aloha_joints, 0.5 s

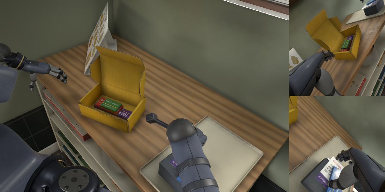R joints 76 99 -63 135 74 -73 49, 403 -388 1021, -1 0 -100, 99 -17 -1, 67, tips 15 9 126, 21 90 127, 4 93 125, -12 103 122, -27 93 108. L joints 102 83 -95 124 104 -49 -12, 452 248 1022, 11 -13 -98, -63 76 -17, 96, tips 15 24 116, 22 -118 116, 4 -119 118, -12 -119 114, -28 -114 95. Torso joints 654. Base. Camera -72 -450 1653, 69 31 -66, 44 -90 3
[1.788, 1.453, -1.652, 2.172, 1.811, -0.857, -0.203, 1.00, 0.015, 0.024, 0.116, 0.022, -0.118, 0.116, 0.004, -0.119, 0.118, -0.012, -0.119, 0.114, -0.028, -0.114, 0.095, 1.328, 1.729, -1.099, 2.349, 1.292, -1.272, 0.850, 0.70, 0.015, 0.009, 0.126, 0.021, 0.090, 0.127, 0.004, 0.093, 0.125, -0.012, 0.103, 0.122, -0.027, 0.093, 0.108, 0.654, 0.000, 0.000, 0.000]

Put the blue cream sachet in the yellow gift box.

[1.790, 1.455, -1.650, 2.177, 1.810, -0.858, -0.199, 1.00, 0.015, 0.024, 0.116, 0.021, -0.118, 0.116, 0.004, -0.118, 0.118, -0.012, -0.120, 0.113, -0.028, -0.115, 0.094, 1.325, 1.780, -1.107, 2.342, 1.315, -1.231, 0.808, 0.68, 0.015, 0.007, 0.125, 0.021, 0.087, 0.126, 0.004, 0.084, 0.125, -0.012, 0.094, 0.122, -0.028, 0.083, 0.109, 0.654, 0.000, 0.000, -0.001]
